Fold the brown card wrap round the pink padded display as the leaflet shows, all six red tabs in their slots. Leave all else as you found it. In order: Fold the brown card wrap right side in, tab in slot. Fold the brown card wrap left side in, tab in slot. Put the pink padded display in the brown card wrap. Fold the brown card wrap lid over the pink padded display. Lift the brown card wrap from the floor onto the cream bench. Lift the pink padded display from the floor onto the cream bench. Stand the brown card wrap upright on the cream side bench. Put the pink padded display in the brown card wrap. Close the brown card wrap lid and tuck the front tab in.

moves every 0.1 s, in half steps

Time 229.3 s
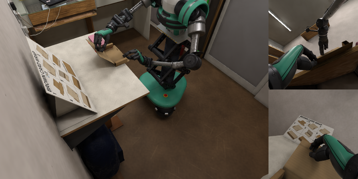C550 R448656464478575437440439448006t515536625i524557625m506558625r490540566l478539559e480668585 L483686481411494455492600503000t516457624i524448626m507446624r490457556l478458550e589680462

R500500500m501501501
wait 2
R513512507507506501500m500501501
R524524514513510500500
R529532516514510497500
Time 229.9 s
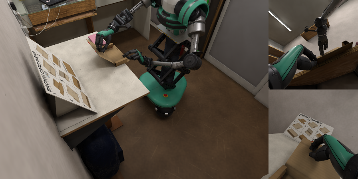C550 R450659465476577441438441448007t515536625i524558625m507559626r490541566l478539559e481670585 L483686481411494455492600503000t516457624i524448626m507446624r490457556l478458550e590680462

R526534515513508495500
R523538513512502493500m500500499
R519540510514498492500
R510540506513496491500m499500500 Lt503471485m498513494
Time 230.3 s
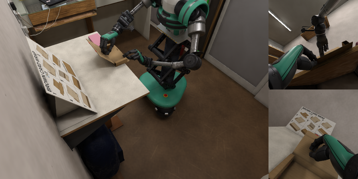C550 R455666468478583449434449445006t515536625i524558625m507558625r490541566l478539559e482672586 L483686481411494455492600503000t516457624i524448626m507446624r490457556l478458550e589680462

R503536501514496488500e496494500
R494532497512498489500
R490526494511498492500
R493518495508498493500 L499502498
